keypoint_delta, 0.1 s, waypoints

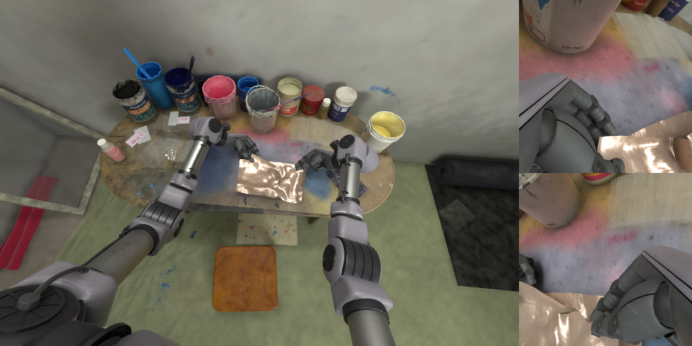R 146 689 349, -82 52 -25, 8 52 85, 0, tips 14 41 126, 21 50 125, 5 50 126, -12 43 56, -28 40 51. L -24 712 404, 63 51 -59, -37 -46 -80, 25, tips 15 -27 124, 22 -66 126, 5 -67 126, -11 -40 66, -27 -37 59. Base. Camera 1248, 0 91 42, 100 0 0

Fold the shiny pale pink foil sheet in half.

R500499500499498496500503504t502515495i499492497m500493496r500499500l500499501 L500503498498496497502500503t500499501i500503500m500500501r500500500l500500500 B500500500
